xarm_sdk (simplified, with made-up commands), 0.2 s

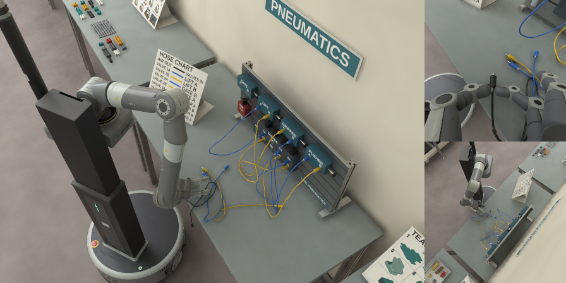R 94 -378 41, 72 10 -68, 26 -96 13, 5, tips 0 -20 160, 30 94 176, 0 9 161, -30 100 175. Base. Camera -719 -960 1515, 57 31 -76, 46 -89 -2
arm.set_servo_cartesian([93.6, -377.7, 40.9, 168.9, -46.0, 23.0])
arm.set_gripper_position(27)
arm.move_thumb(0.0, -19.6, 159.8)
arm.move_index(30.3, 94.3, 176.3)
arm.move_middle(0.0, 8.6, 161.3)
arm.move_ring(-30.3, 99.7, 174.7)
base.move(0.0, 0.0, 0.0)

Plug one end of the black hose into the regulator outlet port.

arm.set_servo_cartesian([104.1, -384.4, 28.2, 168.2, -45.8, 20.9])
arm.set_gripper_position(0)
arm.move_thumb(0.0, 4.7, 142.8)
arm.move_index(30.3, 94.2, 176.3)
arm.move_middle(0.0, -25.7, 132.8)
arm.move_ring(-30.3, 99.3, 174.9)
